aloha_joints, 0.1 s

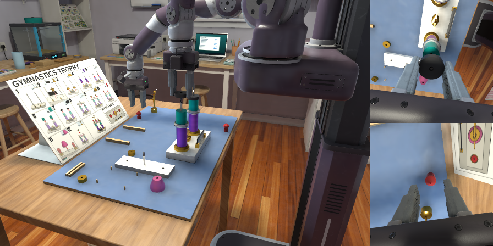R joints 0 89 -5 49 0 47 91, 602 -187 76, 0 0 -100, 100 -1 0, 42. L joints -28 12 40 113 0 15 118, 311 54 229, 0 0 -100, -100 0 0, 41. Torso joints 806. Base. Camera 41 790 471, 30 -86 -40, -94 -33 0
[-0.496, 0.210, 0.695, 1.974, -0.002, 0.261, 2.066, 0.43, -0.005, 1.562, -0.088, 0.856, 0.000, 0.814, 1.584, 0.45, 0.806, 0.000, 0.000, 0.000]

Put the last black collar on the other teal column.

[-0.498, 0.221, 0.700, 1.967, -0.003, 0.252, 2.069, 0.33, -0.004, 1.563, -0.089, 0.855, 0.001, 0.814, 1.584, 0.45, 0.806, 0.000, 0.000, 0.000]
